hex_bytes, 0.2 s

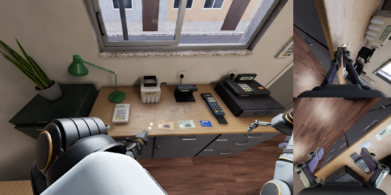R 559 483 201, 0 100 0, -73 0 68, 106. L -6 709 336, 28 61 74, -3 -77 64, 1. Camera 743, 0 71 70, 100 0 0

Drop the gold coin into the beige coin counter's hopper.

7FD80580080080080000080682F810800800800FFF
